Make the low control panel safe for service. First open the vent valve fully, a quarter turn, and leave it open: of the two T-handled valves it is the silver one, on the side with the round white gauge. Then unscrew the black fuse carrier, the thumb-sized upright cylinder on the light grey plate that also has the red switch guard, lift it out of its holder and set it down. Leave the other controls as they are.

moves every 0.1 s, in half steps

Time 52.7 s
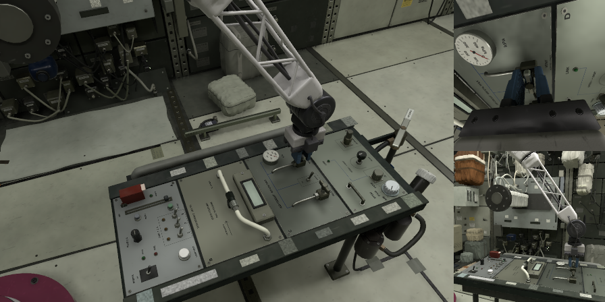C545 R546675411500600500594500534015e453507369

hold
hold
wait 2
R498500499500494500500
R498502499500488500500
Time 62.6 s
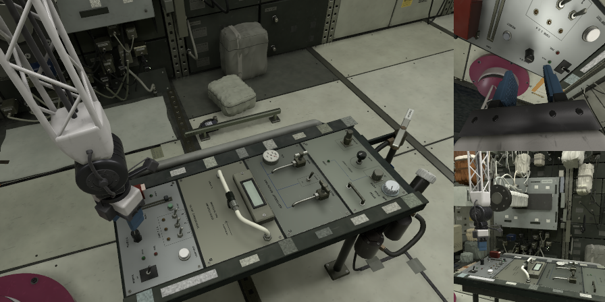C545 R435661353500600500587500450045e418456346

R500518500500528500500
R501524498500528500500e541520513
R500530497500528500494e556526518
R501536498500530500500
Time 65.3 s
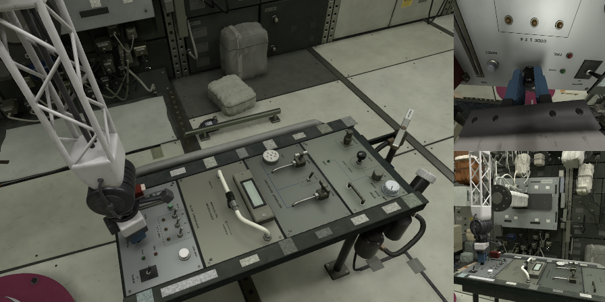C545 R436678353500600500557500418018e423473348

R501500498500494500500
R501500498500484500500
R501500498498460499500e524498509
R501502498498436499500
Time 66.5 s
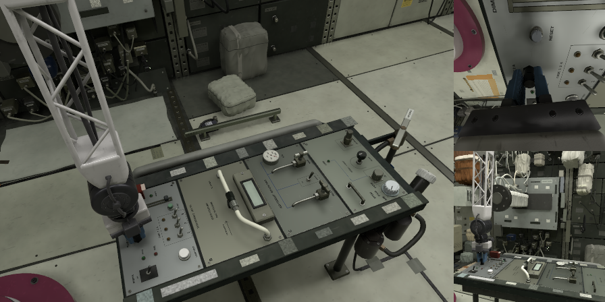C545 R435678353500600500588500548018e432472351

R503502497498446499500
R503502497500468500500
R501502498500486500500
hold
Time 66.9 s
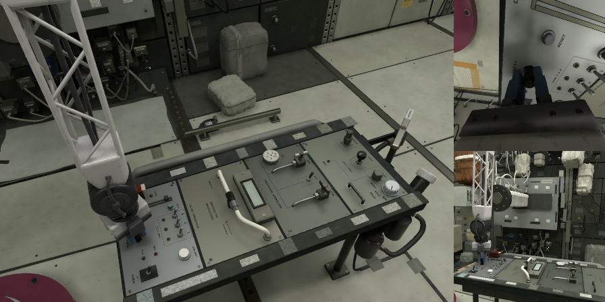C545 R435678353500600500571500570018e433472352

hold
R501502498500494500500
R501502498500486500500
R501500498498466499500e504500501
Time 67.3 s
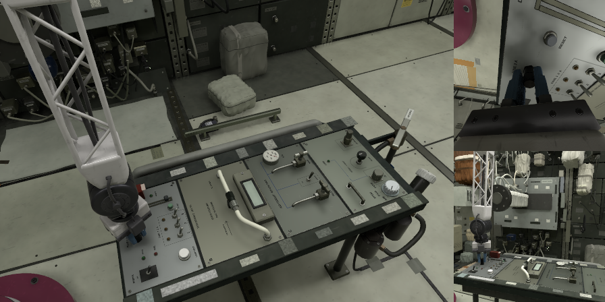C545 R435678353500600500565500576018e433472352

R503500497498444499500
R503500497500424500500
R503498497500410500500e507498501
R501498498498402499500
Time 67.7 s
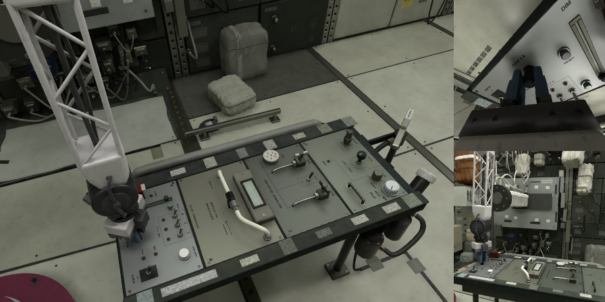C545 R435678353500600501522499597018e434472352

R503498500498402499500
R503500500500402500500e509500502
R501500498500402500500e513500503
R501498498498402499500
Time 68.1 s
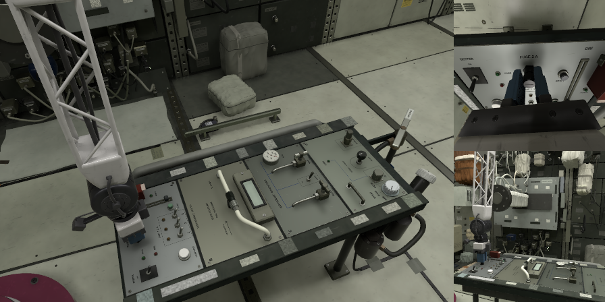C545 R435678352500600500445500584018e435472352

R503498500498404499500
R503498500500412500500
R501500498500430500500
R500500500500454500500
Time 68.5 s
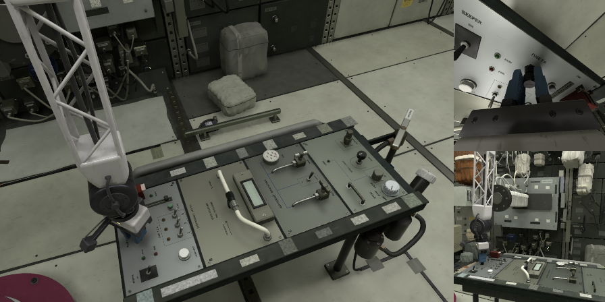C545 R435678352500600500409500541018e435472352

R500500500500476500500
hold
R500500500500498500500
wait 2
R500498500
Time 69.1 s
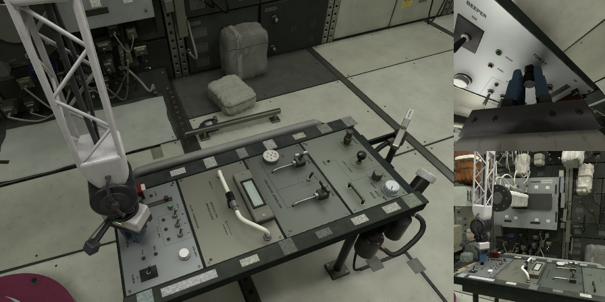C545 R435678352500600500406500534018e435472352

Re505498504
R499496502
R497496500
R497496500
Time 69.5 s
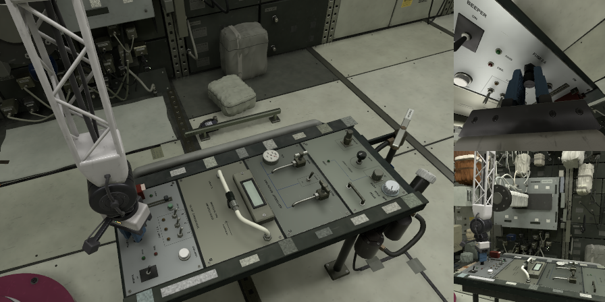C545 R435677352500600500406500534018e435471352

R498496499
R500498500
hold
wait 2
R500498500
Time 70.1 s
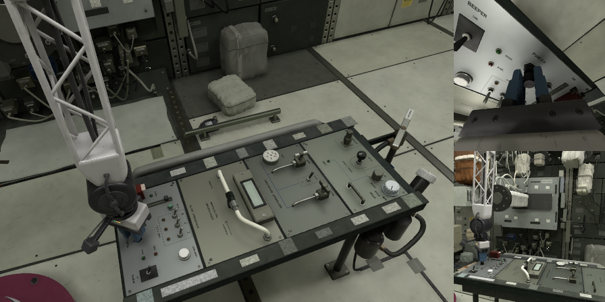C545 R435677352500600500406500534018e435470352

R500494500
R500486500
R500480500
R502474501
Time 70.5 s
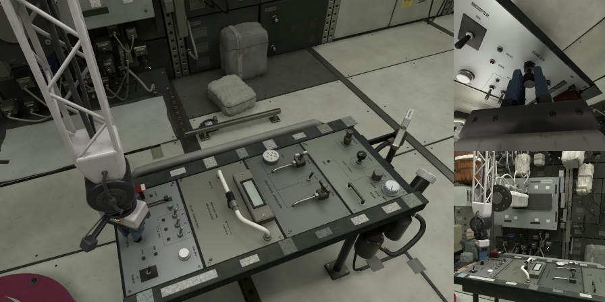C545 R435674352500600500406500534018e433468352

R502470501
R500468500
R501468498
R501470498
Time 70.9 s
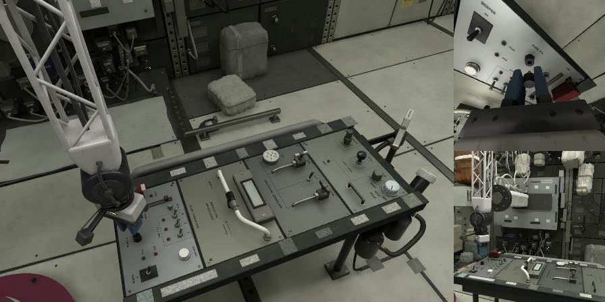C545 R435668352500600500406500534018e429461350

R501478498
R500486500
R500492500
hold
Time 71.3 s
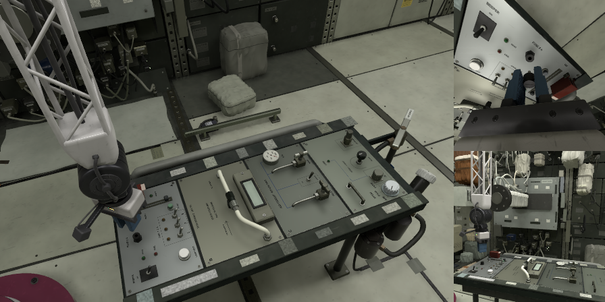C545 R435664352500600500406500534018e427458349

hold
hold
R502500501
R503500503500502500500
R507500504500508500500
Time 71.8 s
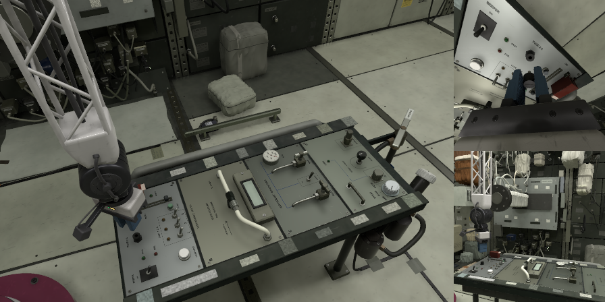C545 R435664352500600500407500536018e427458349

R513500506500514500500
R522500511500520500500e512500507
R529500512500524500500e527500512
R531500513500524500500e533500514
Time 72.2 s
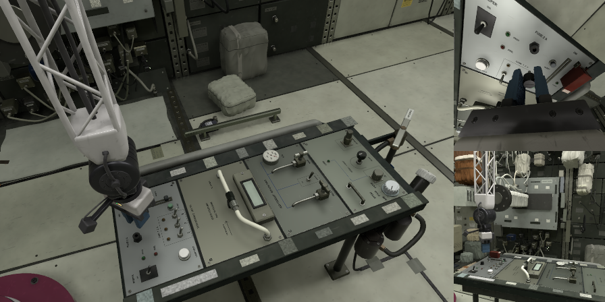C545 R440664354500600500413500550018e430458351

R529502512500520500500e531502513
R529502512500518500500e531502513
R529502512500516500500e529502512
R528502513500516500500
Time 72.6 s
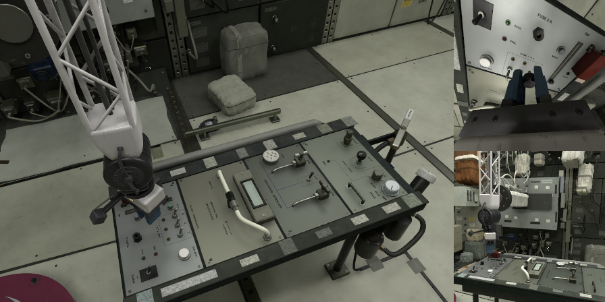C545 R446664357500600500419500559018e436458353

R527500512500516500500e515502507
R527500512500514500500
R533500514500518500500
R547498518500524500500
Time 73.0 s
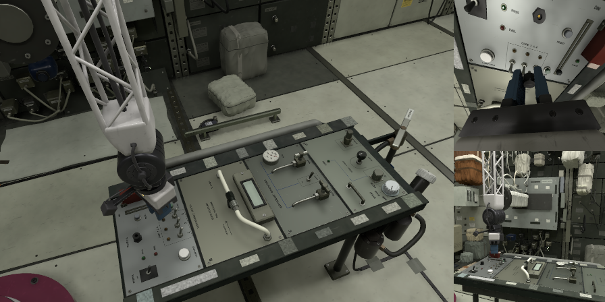C545 R453664360500600500429499570018e438459354

R557498522498528499500
R560498522498530499500
R559500520498530499500
R559502520500528500500
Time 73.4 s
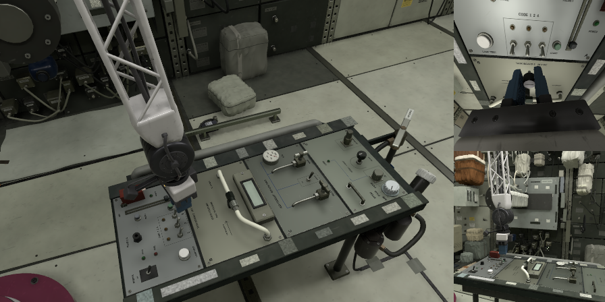C545 R466664365500600500446500584018e439460355

R557506522500524500500
R556516520501520498500
R547528516501514498500
R531540510
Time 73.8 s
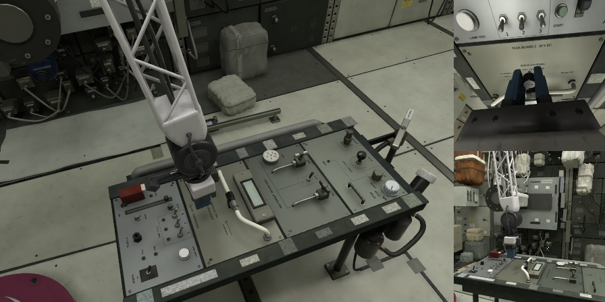C545 R476668369500600500457500590018e443465356

R513544506500502500500
R502542501
R500534500
R500524500
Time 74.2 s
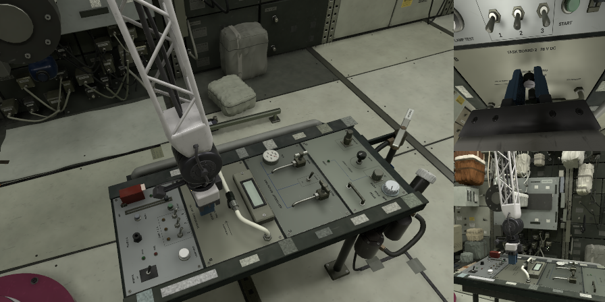C545 R477676369500600500458500591018e447473358

R500516500
hold
R500502500
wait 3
R500502500
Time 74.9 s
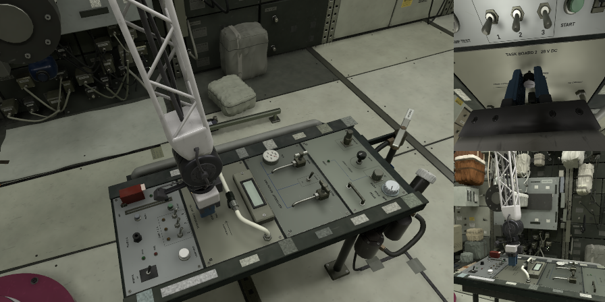C545 R477678369500600500458500591018e448475358

R500504500
R500504500
R498504499
R498504499
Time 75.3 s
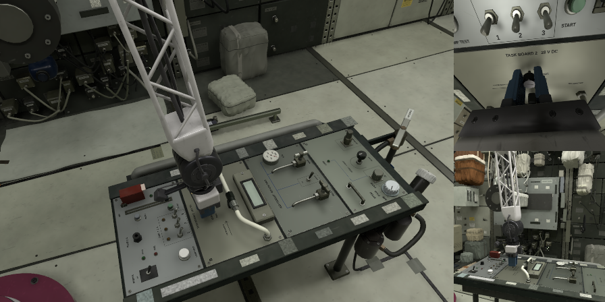C545 R477679369500600500458500591018e449475358

R500504500
hold
R500502500
hold
hold
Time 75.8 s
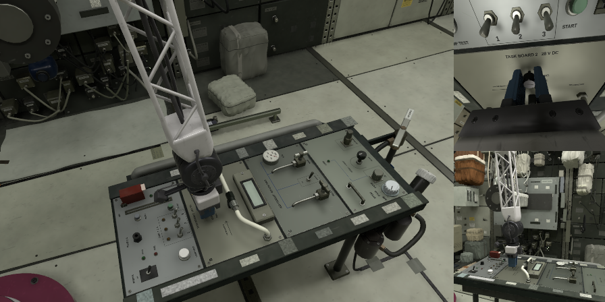C545 R477679369500600500458500591018e449476358

hold
R500502500
R500504500
hold
R500506500
hold
hold
R500504500
R500502500500500500507
hold
R502502501500500500515
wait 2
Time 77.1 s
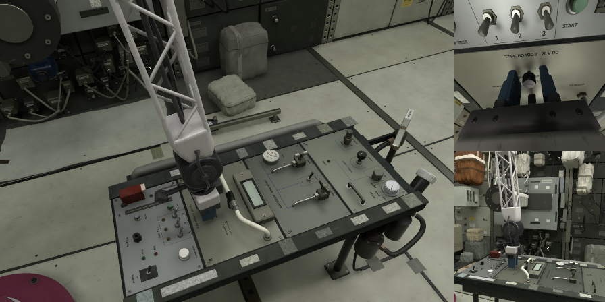C545 R477679369500600500458500591033e449476359

R500500500500500500495
hold
hold
R500500500500500500505
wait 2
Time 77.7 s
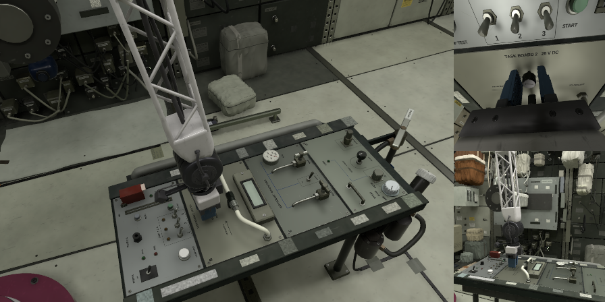C545 R477680369500600500458500591028e449476359

hold
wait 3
R500498500500500500512
R500496500500500500524
R498490499
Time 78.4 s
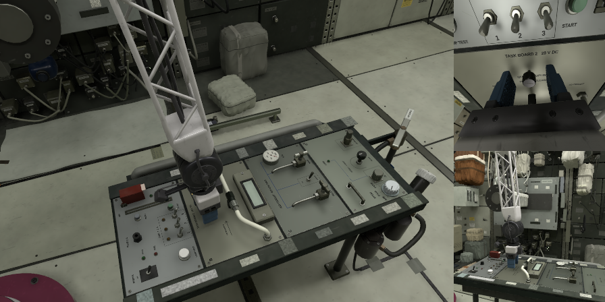C545 R477679369500600500458500591052e449476358

R498482499500500500511
R498468499
R500458500500500500512
R500446500
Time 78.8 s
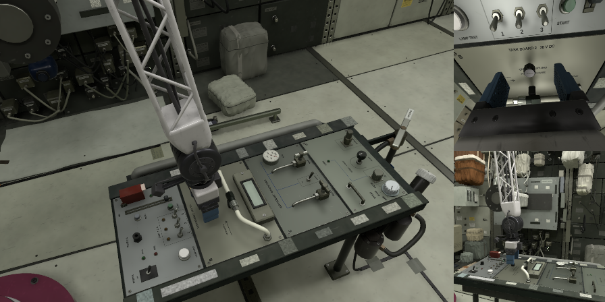C545 R477672369500600500458500591076e446470357

R500436500500500500512
R500428500
R500424500500500500506
R500424500
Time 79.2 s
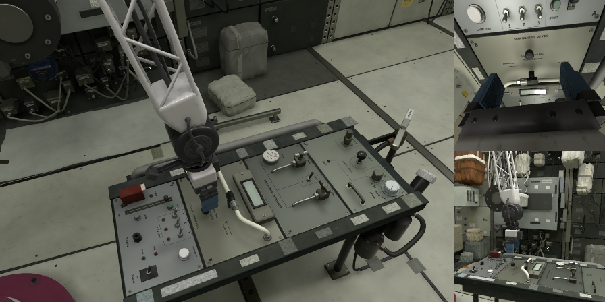C545 R477656369500600500458500591094e438458354

R500424500
R500428500
R499434502
R502442501
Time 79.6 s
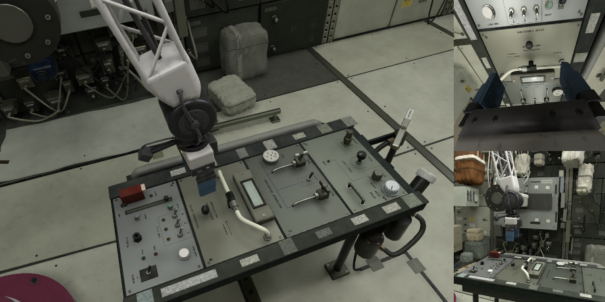C545 R477643369500600500458500591094e429445351

R503452500
R503464500
R500476500
R500486500
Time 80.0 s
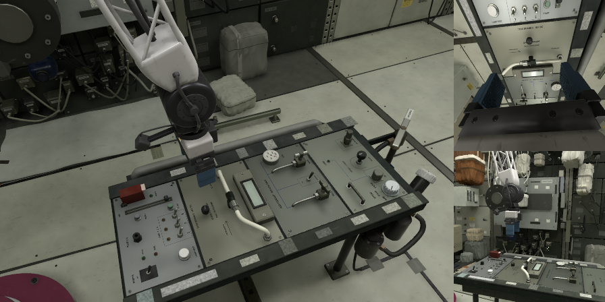C545 R477634369500600500458500591094e424439349

R500494500
R500498500
hold
hold
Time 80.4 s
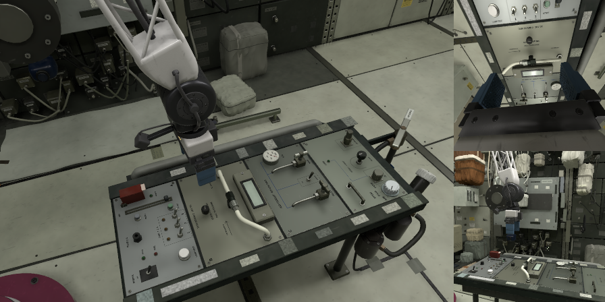C545 R477634369500600500458500591094e423439349

hold
hold
hold
hold
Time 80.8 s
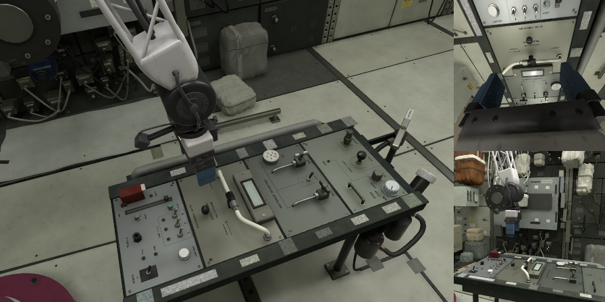C545 R477634369500600500458500591094e423439349

hold
hold
hold
hold
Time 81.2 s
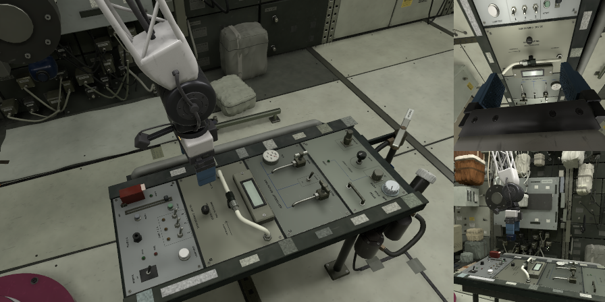C545 R477634369500600500458500591094e423439349

done
